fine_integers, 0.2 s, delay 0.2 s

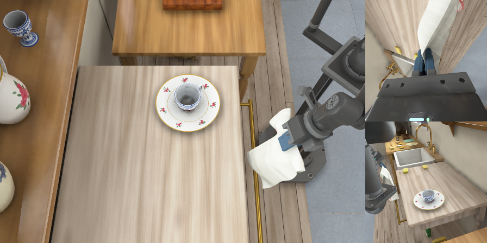R 479 5 225, 37 -23 -90, -76 48 -44, 3. Camera 862 46 1039, -27 -30 -92, -72 70 -2
47889,464,22451,-13818,25093,-5759,254

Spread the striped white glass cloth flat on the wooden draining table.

49519,-1497,21139,-14729,24238,-5947,0
